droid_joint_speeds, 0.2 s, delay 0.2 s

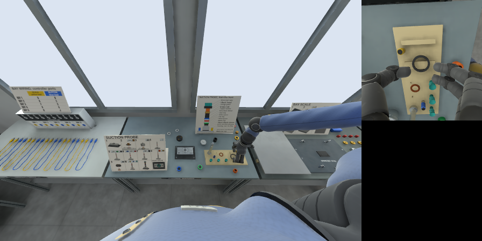R joints 86 70 -132 113 -47 -18 -38, 490 -504 53, 0 0 -100, -96 26 0, 47, tips 0 -35 159, 15 34 160, -15 34 160. Torso joints 934. Base. Head -9 48. Camera 132 -22 948, 66 -10 -75, -16 -99 -1

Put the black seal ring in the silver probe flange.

[-0.29, -0.02, 0.27, -0.10, -0.03, -0.02, -0.06, 0.69, 0.000, 0.000, 0.000, 0.000, 0.000, 0.000, 0.000, 0.000, 0.000, 0.012, 0.000, 0.000, 0.00, 0.00, 0.00]
